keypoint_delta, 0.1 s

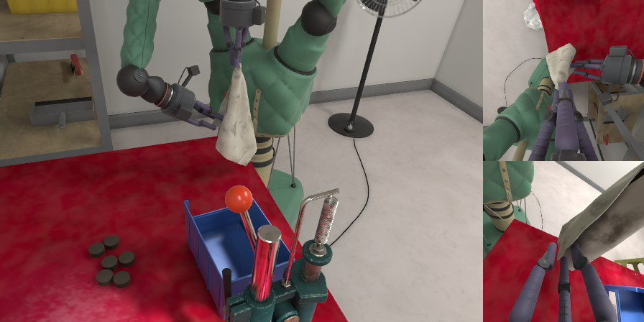R -38 558 920, 79 56 27, 62 -72 -32, 26. L 11 385 918, 1 100 -5, -77 -2 -64, 5. Camera 1442, 4 60 80, 100 -7 0

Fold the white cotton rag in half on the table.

R508505504502497498496505502 L500500500504500503496500497
